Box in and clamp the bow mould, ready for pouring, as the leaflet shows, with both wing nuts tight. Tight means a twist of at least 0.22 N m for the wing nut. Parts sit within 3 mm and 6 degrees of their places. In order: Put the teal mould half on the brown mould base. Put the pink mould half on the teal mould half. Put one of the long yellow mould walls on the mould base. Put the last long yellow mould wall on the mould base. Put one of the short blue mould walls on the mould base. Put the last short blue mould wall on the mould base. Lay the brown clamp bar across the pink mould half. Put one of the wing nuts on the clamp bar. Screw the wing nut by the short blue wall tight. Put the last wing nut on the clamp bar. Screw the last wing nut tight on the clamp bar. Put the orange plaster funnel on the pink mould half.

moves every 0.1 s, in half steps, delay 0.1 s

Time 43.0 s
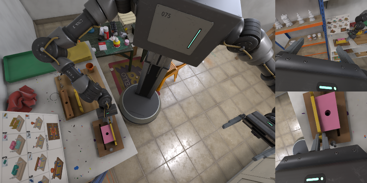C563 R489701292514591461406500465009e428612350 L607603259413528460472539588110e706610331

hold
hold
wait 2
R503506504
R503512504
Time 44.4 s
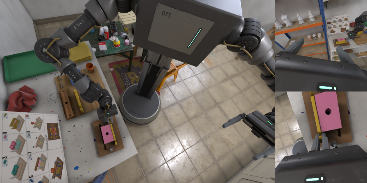C563 R489703292514591461406499465009e429613350 L608603260413528460472539588110e706610331

hold
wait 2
R501508504
R501498504
R501492504
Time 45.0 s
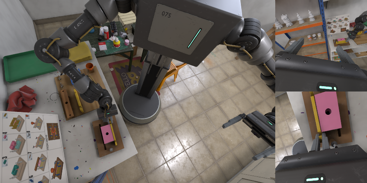C563 R489703292514591461406499465009e429613351 L607603260413528460472539588110e706610331

R501486504
R500486502
hold
R500498502
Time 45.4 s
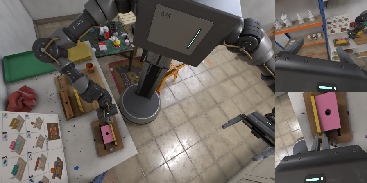C563 R489701293514591461406500465009e428612350 L607603259413528460472539588110e706610331

R500500502
hold
hold
hold
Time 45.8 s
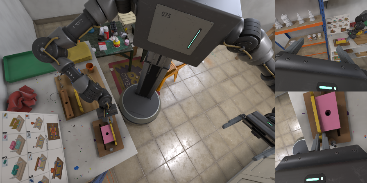C563 R489701292514591461406500465009e428612350 L607603259413528460472539588110e706610331

hold
hold
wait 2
R500504502
R500508502500498500500
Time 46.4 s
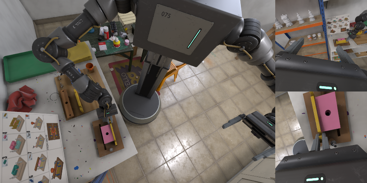C563 R489701293514591461406500465009e428612350 L607603259413528460472539588110e706610331

R501512504
R501514504
R501514504
R502514502
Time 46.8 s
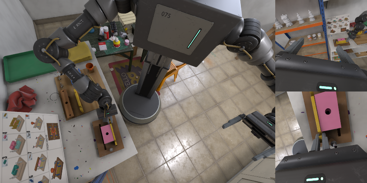C563 R489703293514591461406500465009e428613351 L607603259413528460472539588110e706610331

R501514504
R501516504
hold
R501518504
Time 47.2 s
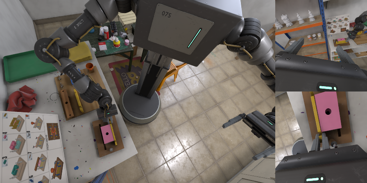C563 R489703292514591461406500465009e429613351 L607603260413528460472539588110e706610331

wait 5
R500508502500500500500
R502500502
R502498500
R502498498
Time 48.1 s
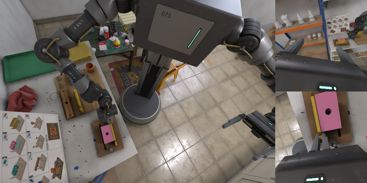C563 R489703292514591461406499465009e429613351 L607603259413528460472539588110e706610331

hold
R502500502498500500500
R500504502496500499500
R499508504493500497500
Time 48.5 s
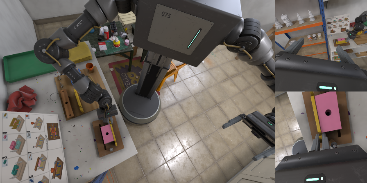C563 R490703292514591461406499465009e429613350 L607603259413528460472539588110e706610331

R499510504493500495500
R499510506493500497500
R501510504
R503508504
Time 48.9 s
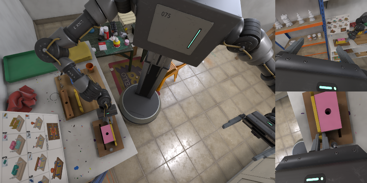C563 R489704292516589457406500465009e428615354 L607603259413528460472539588110e706610331

R502506502
hold
R500504502500500498500
hold
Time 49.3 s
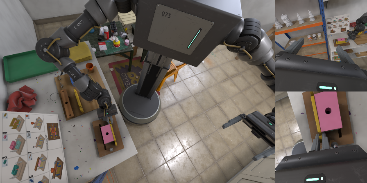C563 R489705292516589457406500465009e428615354 L607603259413528460472539588110e706610331

hold
hold
R501506504500500500514
R501506504500500500510
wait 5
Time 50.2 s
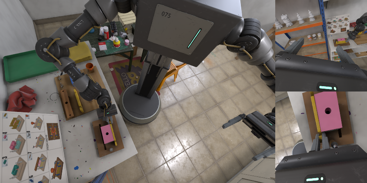C563 R489705292517588456406500465009e428616354 L607603259413528460472539588110e706610331

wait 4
R500500502
hold
hold
R500490502
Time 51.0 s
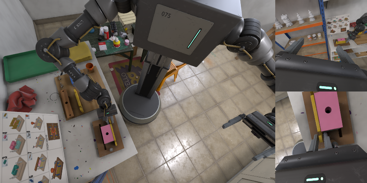C563 R489705292517589457406500465019e428616354 L607603259413528460472539588110e706610331

R500476502
R500454502
R497434507500500500505e485456486
R482416515
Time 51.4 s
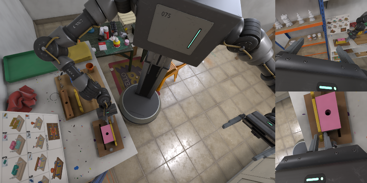C563 R489701292517589457406500465019e426613354 L607603259413528460472539588110e706610331

R465412530500498502504
R439432549500496502500
R422460564
R409490574502496500500
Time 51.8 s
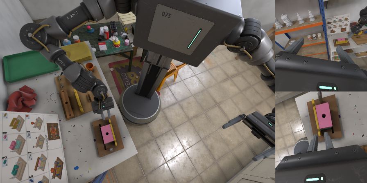C563 R483685297516588456407500464023e419602359 L607603259413528460472539588110e706610331

R408508577502496500504
R407518575502494502500
R409524574502494502506
R409524572e480472587
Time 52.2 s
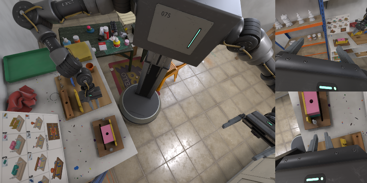C563 R465684311517589458408500461023e410597381 L607603259413528460472539588110e706610331

R409524574502496500500
R409522574500496500500
R411522574500494500504
R413524572
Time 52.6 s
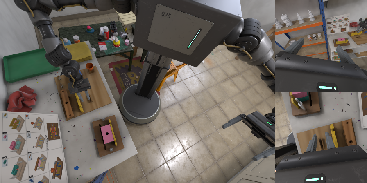C563 R448688325519590460409500458029e406591399 L607603259413528460472539588110e706610331

R420522564502496502500
R434518554502496502500
R449514543
R467510530
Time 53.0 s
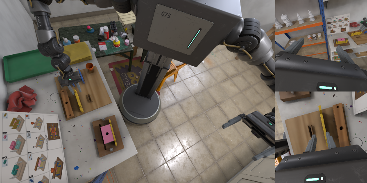C563 R432692338519590461410500456033e406586411 L607603259413528460472539588110e706610331

R479506520500500500504
R491504510
hold
R498502502500500500497
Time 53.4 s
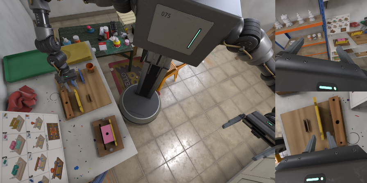C563 R427694342520590461411500455037e407585414 L607603259413528460472539588110e706610331

hold
hold
hold
hold
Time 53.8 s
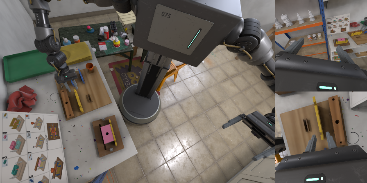C563 R426694342520590461411500455034e407585414 L607603259413528460472539588110e706610331

R501508504
R501518504500500500494
R501532504
R500542502
R500544502
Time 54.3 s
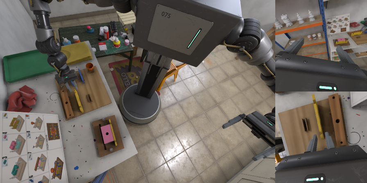C563 R426696342520590461411500455028e407586412 L607603259413528460472539588110e706610331

R500540502
R500530502500498502500
R502520502500498502503
R500510502
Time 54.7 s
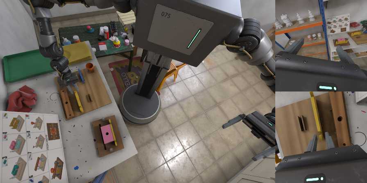C563 R426704342520590461411500455028e407591409 L607603259413528460472539588110e706610331

R501506504500502500496
R500502502
R500502502500500500470
R500500502
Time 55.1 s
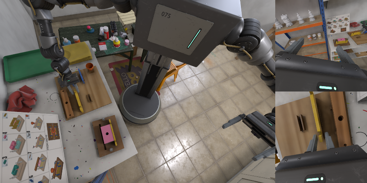C563 R426705342519590462411500455026e407592408 L607603259413528460472539588110e706610331

hold
hold
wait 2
R502490502
R504478499
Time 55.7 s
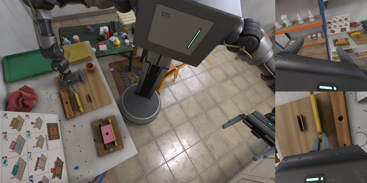C563 R426705342519590462411500455009e407592408 L607603259413528460472539588110e706610331

R512464490
R524456474498502500500
R546454448498504500500e496494466
R563460428
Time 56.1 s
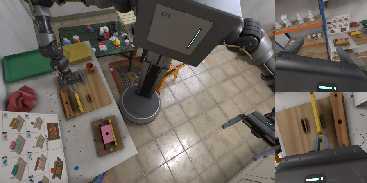C563 R428699340519590462411499455009e407589409 L607603259413528460472539588110e706610331

R575468414500504498500
R576474412500506500500
R578474410500506500500
R578474412500504500500
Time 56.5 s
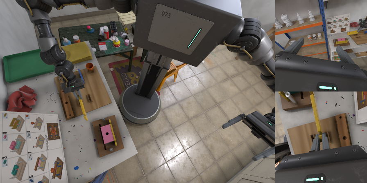C563 R441692324518590461409500458009e406591398 L607603259413528460472539588110e706610331

R580474409500504498500
R578478410498506500500
R580484409498506500500e538520376
R578496410500506500500
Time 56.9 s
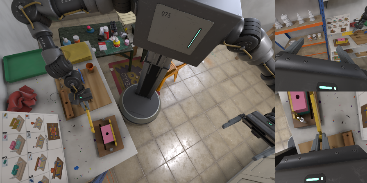C563 R456687306517590460408500461009e410596379 L607603259413528460472539588110e706610331

R569520419500504500500
R560542433500504500500
R540558459
R521560480
